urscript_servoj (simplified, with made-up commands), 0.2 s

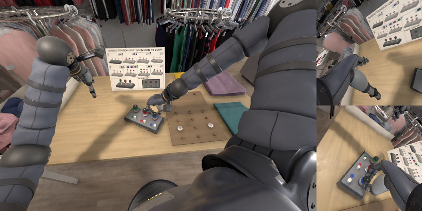R joints -42 137 17 129 46 -14 67, 445 -191 89, 0 0 -100, 75 66 0, 17, tips 14 31 124, 24 63 125, 6 62 125, -10 43 56, -22 42 51. L joints 67 6 -38 92 24 -111 41, 609 46 237, 0 0 -100, -100 0 0, 96, tips 15 12 123, 21 -106 124, 4 -106 125, -13 -107 122, -28 -104 102. Torso joints 654. Base. Camera 120 -38 545, 59 -32 -74, -47 -88 0
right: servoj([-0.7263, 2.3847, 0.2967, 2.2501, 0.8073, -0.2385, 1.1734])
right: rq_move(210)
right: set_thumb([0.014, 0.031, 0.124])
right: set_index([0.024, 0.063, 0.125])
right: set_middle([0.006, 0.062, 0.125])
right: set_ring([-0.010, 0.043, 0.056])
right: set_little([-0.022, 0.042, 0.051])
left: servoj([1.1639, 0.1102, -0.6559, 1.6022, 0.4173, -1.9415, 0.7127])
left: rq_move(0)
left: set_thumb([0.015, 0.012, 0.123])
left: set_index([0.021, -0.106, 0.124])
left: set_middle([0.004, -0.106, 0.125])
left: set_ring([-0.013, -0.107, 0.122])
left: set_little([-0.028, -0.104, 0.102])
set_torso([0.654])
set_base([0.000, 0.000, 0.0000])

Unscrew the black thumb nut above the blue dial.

right: servoj([-0.7119, 2.4190, 0.2600, 2.2329, 0.8092, -0.1605, 1.1376])
right: rq_move(249)
right: set_thumb([0.016, 0.046, 0.119])
right: set_index([0.023, 0.057, 0.123])
right: set_middle([0.006, 0.058, 0.123])
right: set_ring([-0.010, 0.043, 0.055])
right: set_little([-0.021, 0.041, 0.052])
left: servoj([1.1633, 0.1113, -0.6549, 1.6035, 0.4179, -1.9417, 0.7124])
set_base([0.000, 0.000, -0.0001])
